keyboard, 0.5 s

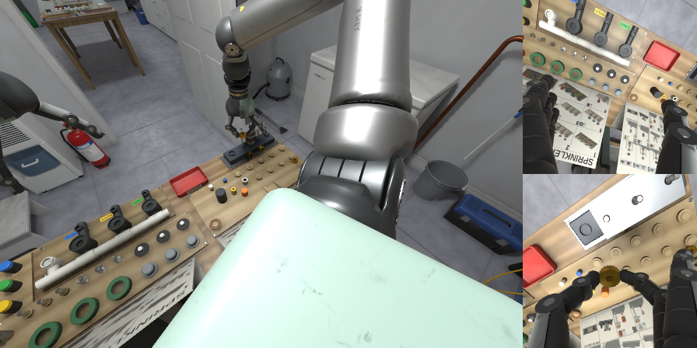R -67 453 544, 0 100 -1, 98 0 21, 21, tips 0 -20 145, 23 84 143, 0 18 146, -23 82 144. L -387 258 251, 0 100 0, 54 0 84, 126, tips 0 76 145, 23 -74 147, 0 -74 147, -23 -74 147. Camera 622, 0 79 62, 100 0 0

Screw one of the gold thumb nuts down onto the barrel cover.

R> a12 f10 w57 e4 x15 L> w1
